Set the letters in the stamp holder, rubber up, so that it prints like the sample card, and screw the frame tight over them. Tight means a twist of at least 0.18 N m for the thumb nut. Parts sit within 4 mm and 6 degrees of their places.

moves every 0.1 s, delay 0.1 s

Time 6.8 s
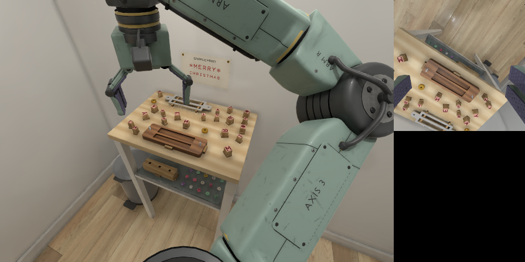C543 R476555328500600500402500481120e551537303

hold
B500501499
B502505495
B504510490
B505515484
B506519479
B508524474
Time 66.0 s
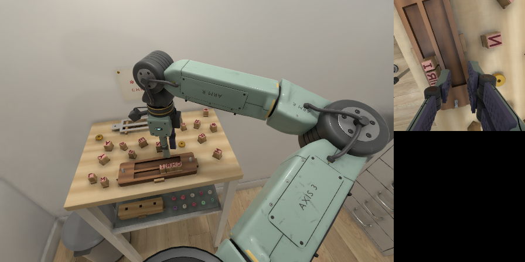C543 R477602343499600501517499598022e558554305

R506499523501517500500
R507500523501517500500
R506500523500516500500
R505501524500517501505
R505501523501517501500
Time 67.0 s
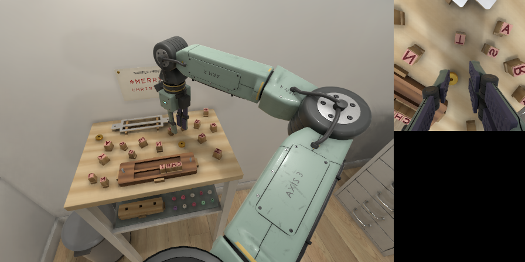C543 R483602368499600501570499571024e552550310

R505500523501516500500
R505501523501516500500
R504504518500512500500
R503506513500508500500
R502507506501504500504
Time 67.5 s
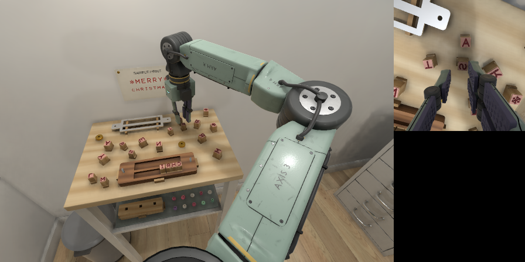C543 R485604379500600501587500549024e548551314

R501506501
R500504499
R500501500500500500497
R500500500
hold
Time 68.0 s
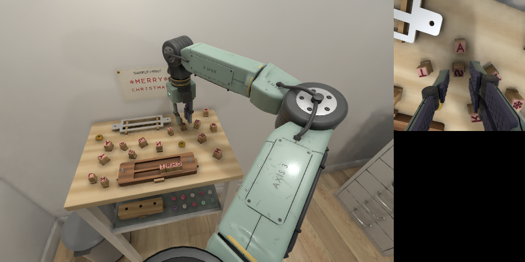C543 R485605380500600502588499548025e548551314

hold
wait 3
R500501500
R500502500
R500503500499500500500
R499505499
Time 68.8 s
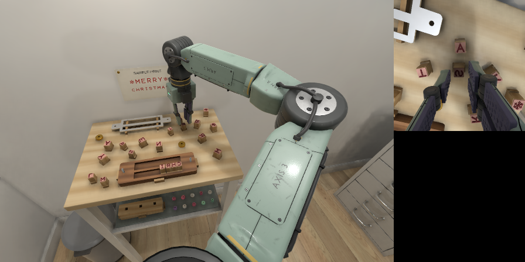C543 R485606380500600502588500548025e548552314

R499506499499500500500
R500506500499500500500
R501505500
R500505500499500500500
R500505500
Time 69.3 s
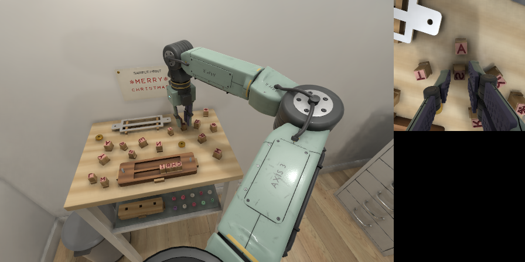C543 R485609379500600500588500548025e548553314

R500504500
R500503500
R500501500
hold
hold
R500500500500500500488
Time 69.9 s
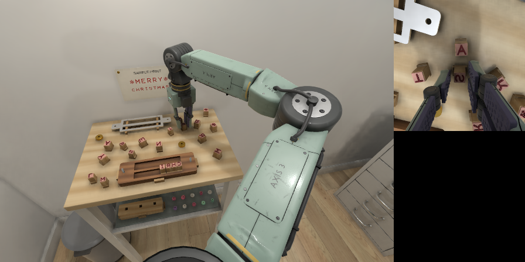C543 R485610379500600500588501548025e548554315

hold
hold
hold
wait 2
R500500500500500500496
hold
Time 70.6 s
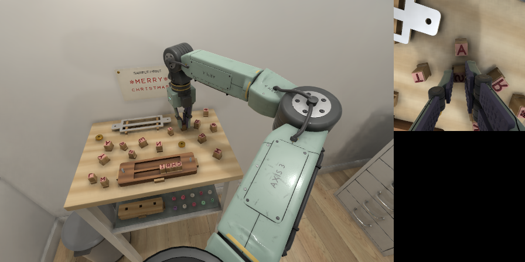C543 R485610379500600500588501548016e548554315

hold
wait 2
R500495500
R500490500
R499485499
R498482497
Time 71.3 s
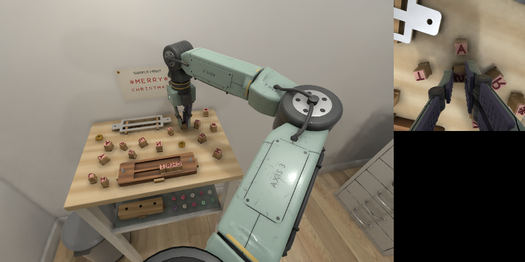C543 R485607379500600500588500548016e548552314

R496483493
R496487489500499500500
R494491484500494500500
R493495480500490500500
R492498478500486500500
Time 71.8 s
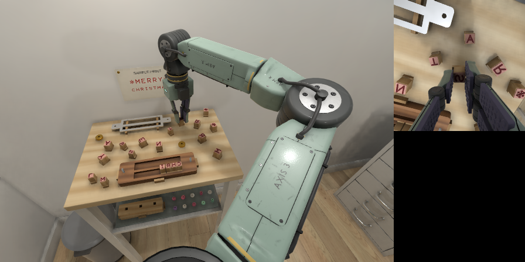C543 R483600374500600500585500553016e549548312

R493499477500484499500
R493499477499483499500
R492499477499483500500
R491500478499483500500
R492500478500483500500
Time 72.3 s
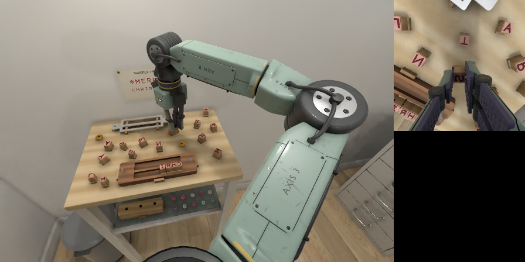C543 R478600361500600501565499576016e552549309

R492499478499483500500
R493499478499483500500
R493499478499483500500
R493499478500483500500
R493500478500483500500
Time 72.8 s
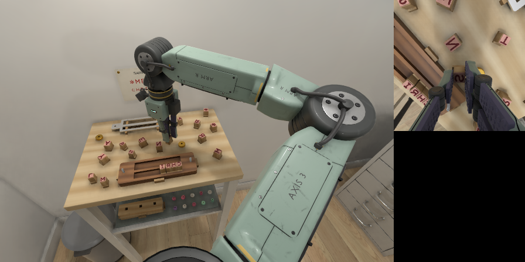C543 R474599349501600500538499593016e554550308

R493500477499483500500
R493500478499483500500
R492499478499483501500
R492499478499483500500
R492500478500483500500
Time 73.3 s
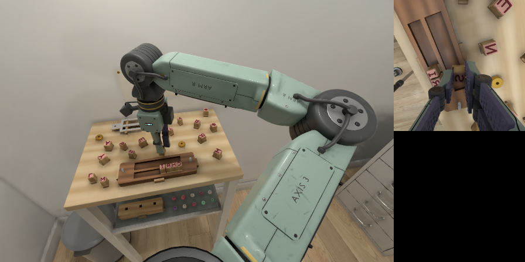C543 R470599337500600500506500600016e555552308

R492501479500484500500
R493502481499486500500
R496506487499490500500
R499511493499495500500
R501512497
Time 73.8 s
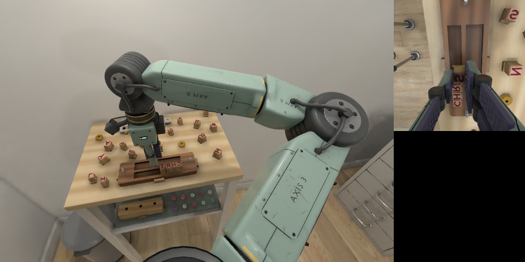C543 R467601328500600500482500598016e554554309

R501510498
R501507498
R501505499
hold
hold
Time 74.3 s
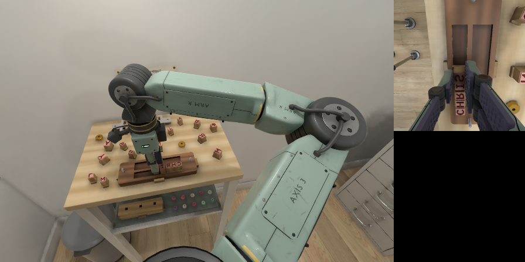C543 R468605327500600499482501598016e555556309

hold
R500500501
R500501501
hold
hold
hold
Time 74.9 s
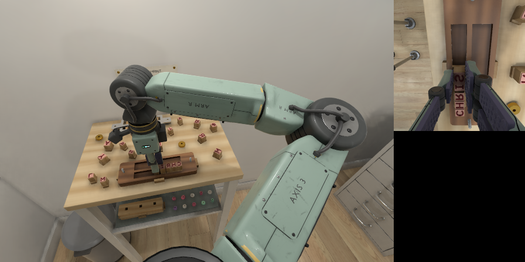C543 R468606327500600500482501598016e555556309

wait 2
R500501501
R500502501
R500502500
R500502500
R501502500
hold
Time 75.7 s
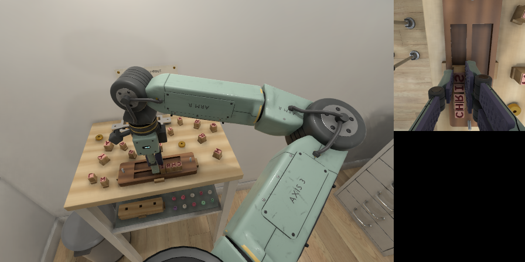C543 R468607327500600499482501598016e555557309

R502500500
R502500500
R502500501
R502499501
hold
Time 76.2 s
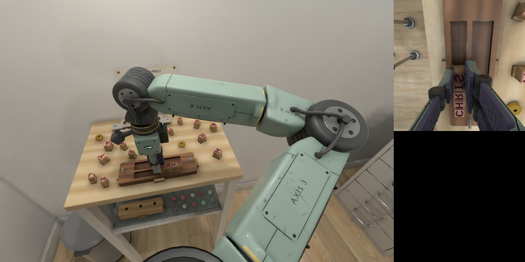C543 R469607328500600499482501598016e556557309

R500500500
hold
hold
hold
R500500500501499500514
R500500500501500500505
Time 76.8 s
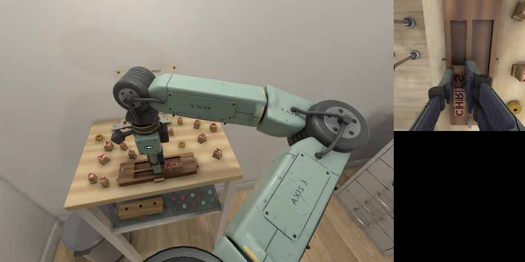C543 R469607327500600500481500598016e556557309

R500500500500500500500
hold
hold
hold
R500497501
R501494502500501500500
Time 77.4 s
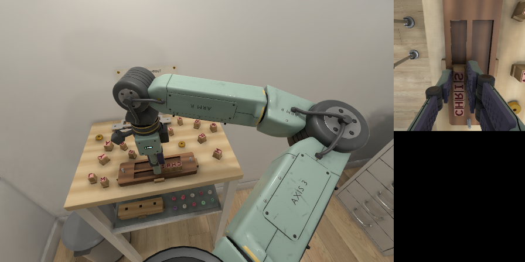C543 R469606328500600500481500598021e556557309

R501492503500506500500
R500493506500510500500
R500496508500514500500
R501498510500516500504
R501498510500517500500
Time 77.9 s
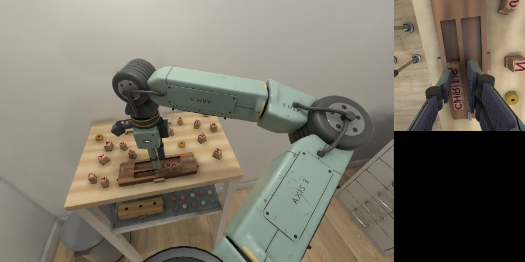C543 R469603330500600500498500600021e556553308

R501498511501518500500
R501499510501518500497
R501498510500518501500
R501498510500517501500
R501498511501517500500
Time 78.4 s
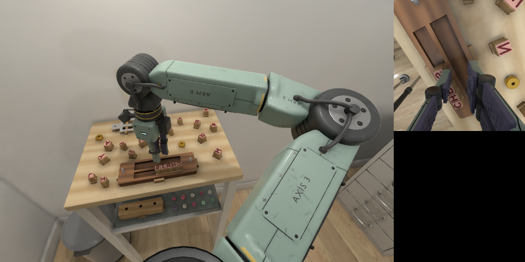C543 R470602336500600500531500595022e555550307

R501499511501517500500
R500500510500517500500
R501501510500517500500
R501500510500517500500e498498501
R501500511500518500500e498506505
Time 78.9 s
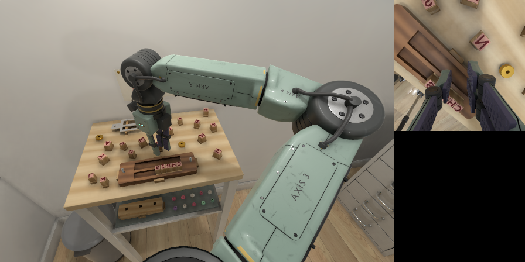C543 R470602342500600500559500581022e553547307

R500500511500517500500e498511508
R500501511500517500500e498507505
R501501510501517500504e498499502
R501500510501517500500
R501500510500517500500
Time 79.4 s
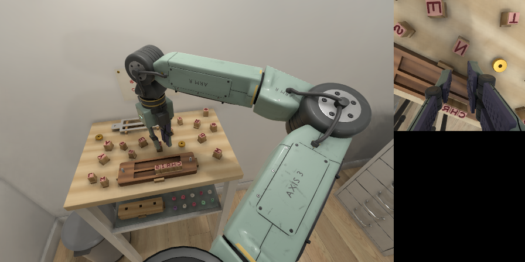C543 R470603348500600501582500557024e552549309

R501501510500517500497
R501500510500518500500
R501499510500518500500e498504503
R501499510501517500500e499512506
R501500511501517500500e498508505
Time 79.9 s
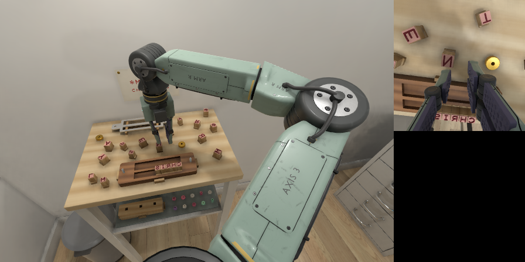C543 R471602354500600501597500524023e550549311

R500500511500517500500
R500501510500517500500
R501501510500517500500
R501501511500518500500
R501500511500518501504
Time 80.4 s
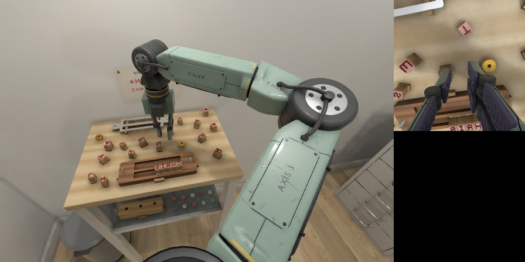C543 R471602359500600500600500491023e548548312

R501500510501517500500
R502500510501517500500
R501500510500517500497e498505505
R501500511500517500500e498513508
R501501511500517500500e497509506
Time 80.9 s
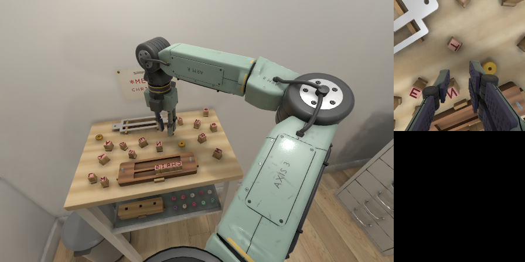C543 R472603364500600500593500463024e546549314

R501501510500517500500
R501499510500518500500
R501499510500518500500
R501501511501517500500
R501501510501516500500
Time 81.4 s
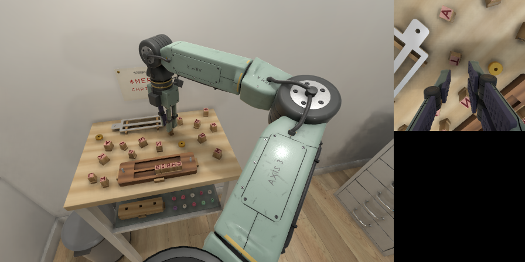C543 R473602370500600500576500435024e544548315

R501503508500513500500
R500506505500509500500
R500507503500505500500
R500506501
R500504500
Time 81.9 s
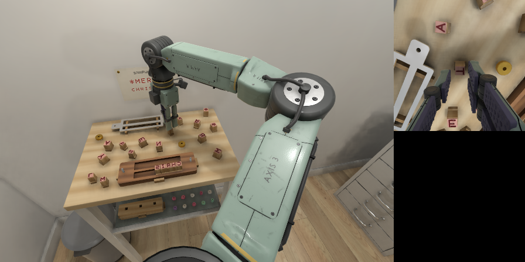C543 R473605373500600500563500422024e543548316

hold
hold
hold
R500501500
R500502500
R501504499
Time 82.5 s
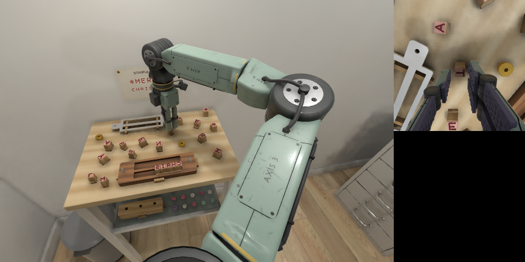C543 R473606373500600500563500423024e543549316

R501505499500499500500
R500505500
R500506500
R500506500
R500505500
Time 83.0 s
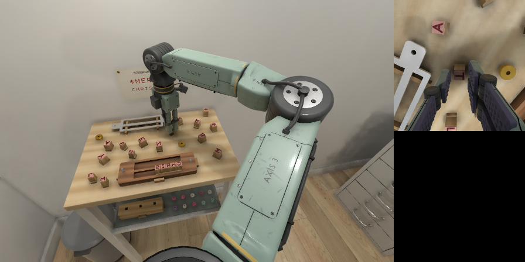C543 R473609373500600500564500423024e544550316

R500504500
R500503499
hold
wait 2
R500500501500500500488
hold
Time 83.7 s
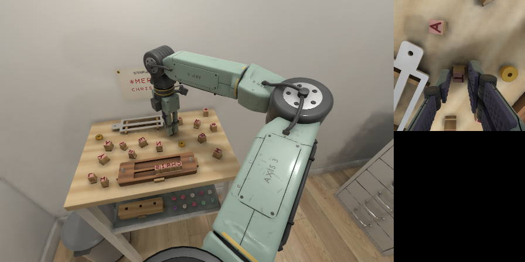C543 R473610373500600500564500423024e544550316

hold
hold
hold
hold
R500500500500500500496
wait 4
R500495499
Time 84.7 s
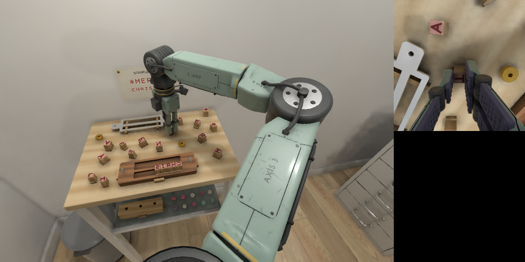C543 R473610373500600500564500423016e544551316

R500490499
R500484499
R499481498
R498482494500499500500
R498486489500497500500
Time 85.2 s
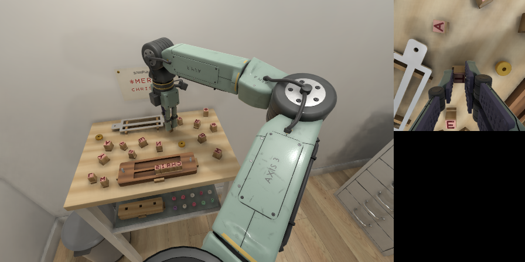C543 R473603372500600501564500423016e543547315

R498491487500493500500
R498495488500488500500
R498498490500485500500
R498500491499483500500
R498500491499482500500
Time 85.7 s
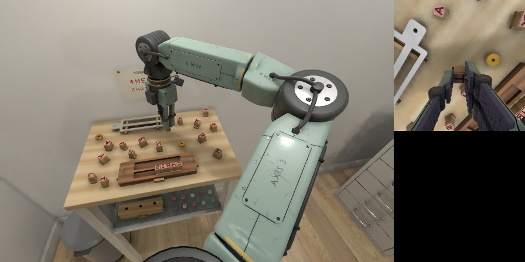C543 R471600365500600501580501440016e545546313

R497500490500483500500
R498500490500483500500
R498500490500483500500
R498500491500483500500
R498500490499483500500e503508502
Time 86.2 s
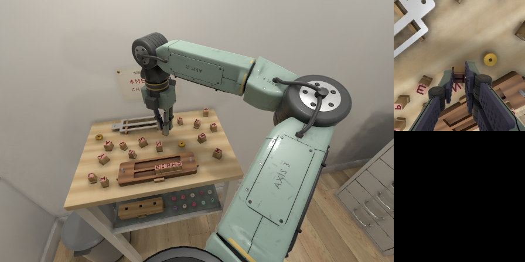C543 R470599360500600501595501469016e547548313

R498501490499483500500
R498500490500482500500
R499500490500483500500
R499500491500483500500
R498500491500482500500
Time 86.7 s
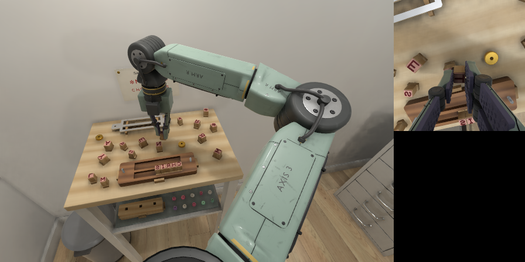C543 R470600355500600500600500498016e549552313

R497500491500483500500
R497500491500483500500
R498500491500482500500
R499500490500482500500
R499501490500483500500
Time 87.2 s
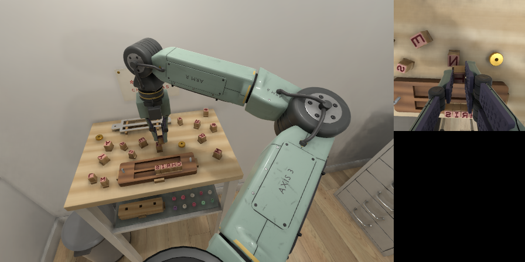C543 R468600350499600501595500531016e550554313

R498500491499483499500
R497500491499483499500
R497499490500483500500
R498499490500483500500
R498500491500483500500
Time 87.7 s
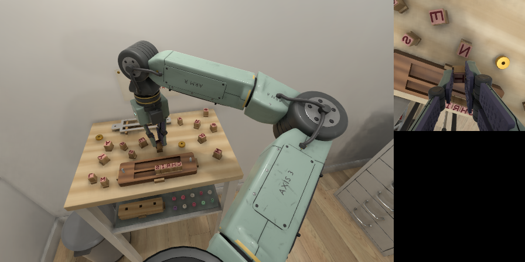C543 R467600345500600501579500562016e550556314

R497500491500483500500e501499499
R498500490500482500500e502491495
R498499490500482500500e502493496
R498499490499483500500
R498500490499483500500
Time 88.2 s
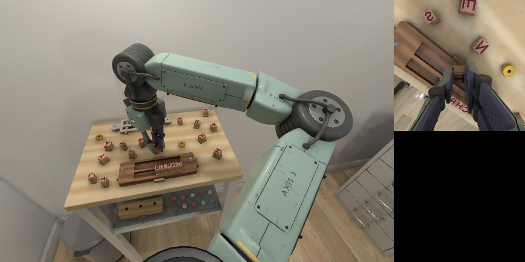C543 R466600340500600501557499582016e551555313

R499500490500483500500
R499500490500482500500
R498500491500482500500e501497498
R497500491500483500500e501489495
R498499490500483500500e501493496
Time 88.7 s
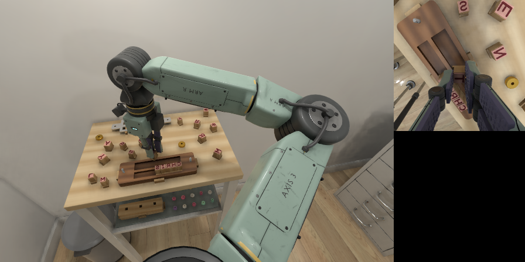C543 R465599335500600500527500596016e551555312

R498499490500483500500e501501500
R498500490499483500500
R498500490499483500500
R498501491500483500500
R498502492500485500500
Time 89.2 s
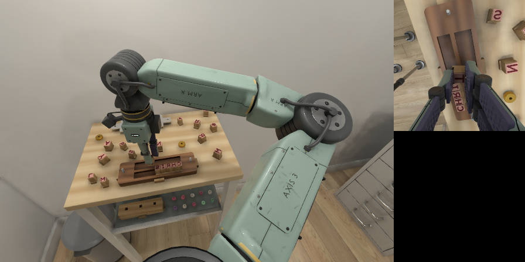C543 R464599329499600500495500600016e551557313

R499507493500490500500e501502500
R500510495500494500500e503498497
R501511498e503495495
R501510499e503494495
R501507499e502496497
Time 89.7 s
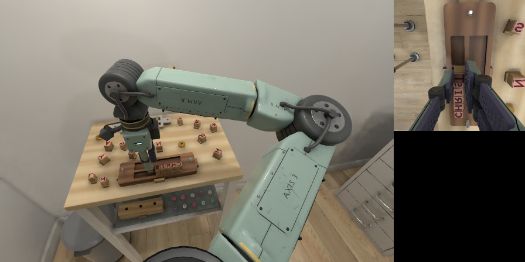C543 R464604327500600500482500598016e552556312

R500504499e501499499
hold
hold
hold
hold
R500501500
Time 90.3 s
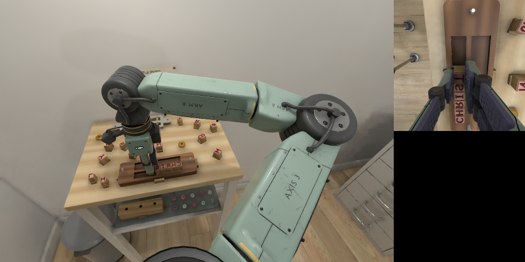C543 R464605326500600500482500598016e553556312

R500502500
R500502500
R500502501
R500503501
R501502500
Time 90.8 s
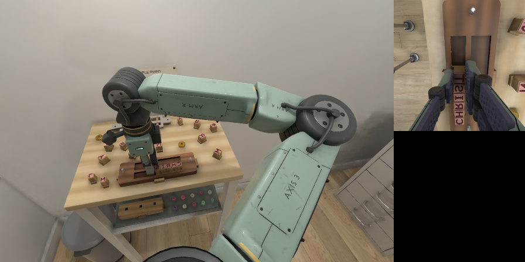C543 R464606327499600500482500598016e553556312

R499500500
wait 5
R500501500
hold
R500501500500499500500
hold
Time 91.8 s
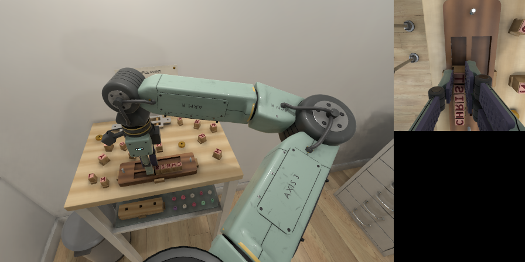C543 R464607326499600500481500598016e553556312

R500501500500499500500
R500501500500499500500
R501501500
R501501500
R501501500
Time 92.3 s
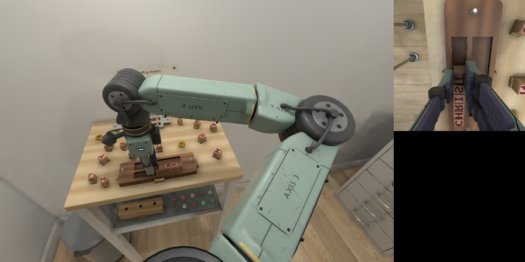C543 R464607326499600500480500598016e553557312

R501501500
R502501500
hold
R502500500
hold
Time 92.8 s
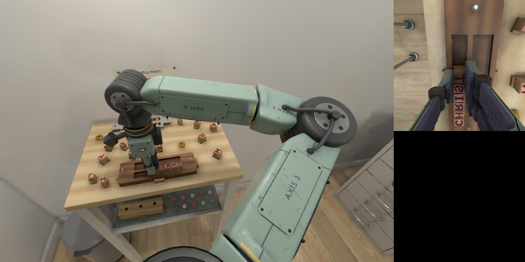C543 R464607326499600500480500598016e553557311

hold
hold
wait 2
R500500500500500500514
R500500500500500500505
hold
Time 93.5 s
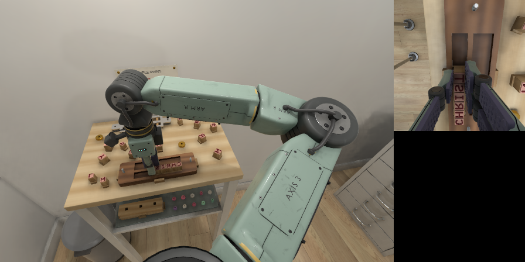C543 R465607326499600500480500598021e554557311

hold
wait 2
R500497500
R498493499
R489492498500499500500
R478492496500497500504
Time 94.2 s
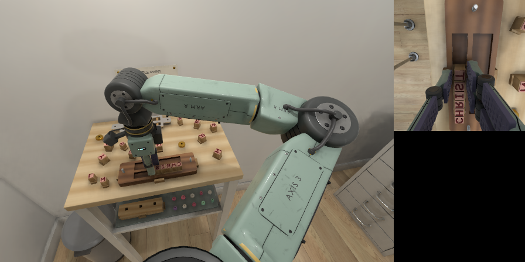C543 R464605326499600500480500598021e552556312

R469495494500496500500
R465497493500497500500
R463498492500496500497
R462498491500495500500
R462500491500495500500
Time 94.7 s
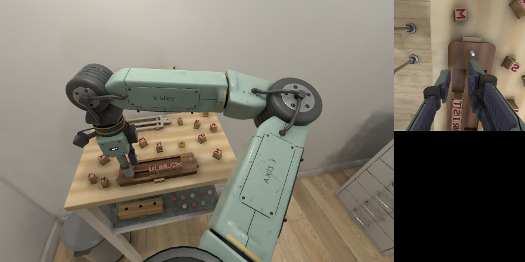C543 R446603323500600500473500596022e534551322

R464501492500496500500
R470503494500496500500
R479505496
R489507498501499501500
R497507499501499501504
